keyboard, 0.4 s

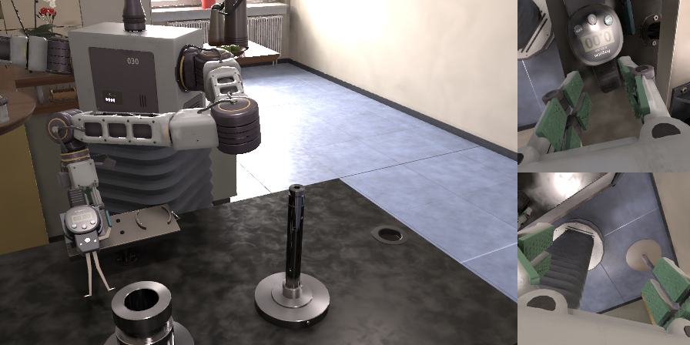R -646 391 1077, 0 100 0, -95 0 32, 112. L -401 622 1027, 17 96 -21, 58 -27 -77, 47. Camera 689, 0 43 90, 100 -1 0

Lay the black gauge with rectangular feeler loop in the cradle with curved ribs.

L> f31 s14
